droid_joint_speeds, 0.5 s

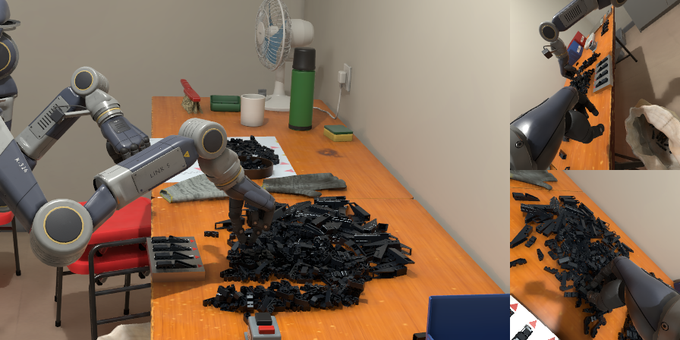R joints 25 50 -52 80 35 -75 16, 603 -108 810, -4 6 -100, 96 28 -2, 0, tips 15 36 124, 16 58 125, 6 44 69, -10 41 61, -21 40 55. L joints 20 7 -12 130 39 -102 -53, 379 129 844, 26 -1 -97, -46 88 -14, 9, tips 15 -30 125, 15 -64 126, 6 -44 74, -10 -40 66, -21 -39 60. Torso joints 480. Base. Camera 413 -1566 1377, 13 95 -28, 99 -12 4

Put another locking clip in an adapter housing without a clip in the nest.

[0.14, 0.09, 0.02, -0.15, 0.91, -0.31, -1.29, 1.00, 0.000, 0.000, 0.000, 0.000, 0.000, 0.000, 0.000, 0.000, -0.002, 0.000, 0.002, -0.002, -0.001, 0.000, -0.002, 0.00, 0.00, 0.00, 0.00, 0.00, 0.00, 0.00, 0.90, 0.000, 0.000, 0.000, 0.000, 0.000, 0.000, 0.000, 0.000, 0.000, 0.000, 0.000, 0.000, 0.000, 0.000, 0.000, 0.001, 0.000, 0.000, 0.000]
